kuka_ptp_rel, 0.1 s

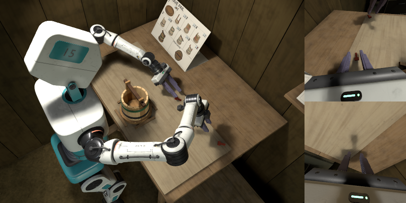R joints 116 41 -125 92 -96 67 -75, 594 -311 100, 35 -21 -91, 79 59 17, 37. L joints 92 26 -108 83 -74 26 -15, 599 -37 70, 33 -66 -67, -89 -46 1, 37. Torso joints 380. Base. Camera 2 -705 1299, 30 47 -83, 84 -54 0

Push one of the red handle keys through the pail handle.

R: PTP_REL {A1 -1.78, A2 0.39, A3 0.20, A4 -1.28, A5 -3.69, A6 0.71, A7 -1.73}
L: PTP_REL {A1 0.10, A2 0.06, A3 0.00, A4 0.10, A5 0.00, A6 0.03, A7 0.07}
